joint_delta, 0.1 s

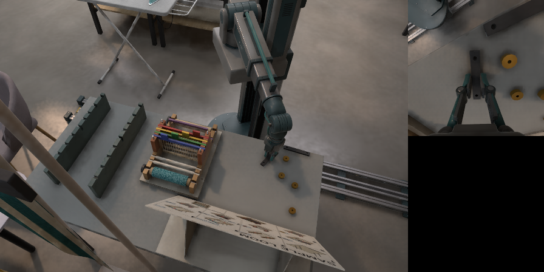R joints -89 80 63 63 0 -80 54, 61 578 17, 0 0 -100, -57 82 0, 17. Torso joints 704. Base. Camera 491 1188 1109, -13 -58 -81, -97 22 -1

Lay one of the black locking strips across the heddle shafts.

R507528497497500472488483 B500500500
